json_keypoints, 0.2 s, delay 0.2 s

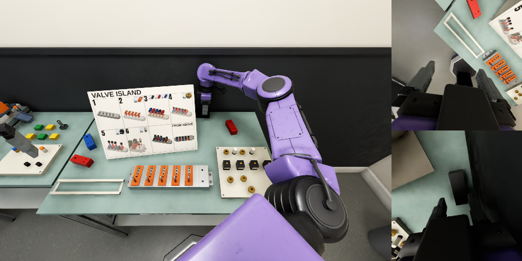R 612 -446 63, 0 0 -100, 79 -62 -1, 49. L 514 225 295, 0 0 -100, 0 -100 0, 94. Base. Head -34 49. Camera 115 -44 607, 55 -37 -75, -56 -83 0
{"right": {"points": [612.6, -446.6, 182.6, 584.8, -424.7, 62.8, 639.4, -467.7, 62.4]}, "left": {"points": [514.1, 224.9, 415.1, 514.1, 168.0, 295.1, 514.2, 282.0, 295.2]}, "base": [0.0, 0.0, 0.000], "head": [-0.600, 0.848]}

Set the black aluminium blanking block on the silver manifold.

{"right": {"points": [617.7, -444.4, 153.1, 590.1, -423.7, 33.1, 645.4, -465.6, 33.2]}, "left": {"points": [513.8, 224.7, 415.4, 513.7, 167.7, 295.5, 513.8, 281.7, 295.4]}, "base": [0.0, 0.1, 0.000], "head": [-0.597, 0.847]}
